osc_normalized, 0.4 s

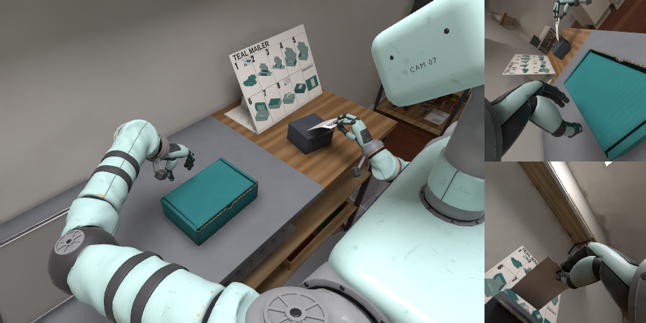R 373 -426 1005, 95 -17 -25, 25 -4 97, 0, tips 13 35 103, 18 42 105, 5 43 105. L 559 41 988, 13 1 -99, -6 100 0, 44, tips 13 -12 105, 17 -68 106, 4 -68 105. Base. Camera 23 332 1575, 52 -51 -68, -70 -71 0

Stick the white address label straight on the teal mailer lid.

[0.064, 0.233, 0.053, -0.001, 0.032, 0.084, 1.00, 0.000, 0.000, 0.000, 0.000, 0.000, 0.000, 0.000, 0.000, 0.000, 0.000, 0.000, 0.000, 0.000, 0.000, 0.000, -0.09, 0.000, 0.000, 0.000, 0.000, 0.000, 0.000, 0.000, 0.000, 0.000, 0.000, 0.000, 0.000]
